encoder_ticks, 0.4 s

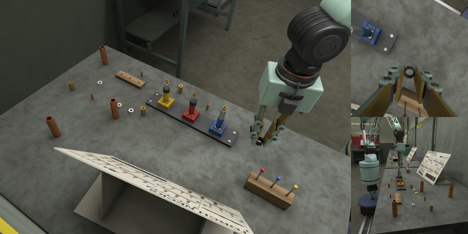R joints 67 29 115 2 36 107, 293 -611 113, 1 1 -100, -8 100 1, 23. Torso joints 50. Base. Camera 789 -774 699, -63 -14 -76, -28 96 6
2812,2378,3355,2066,2463,3268,23,50,0,0,2048

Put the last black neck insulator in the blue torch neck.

2871,2388,3237,2049,2569,3223,0,50,0,0,2048
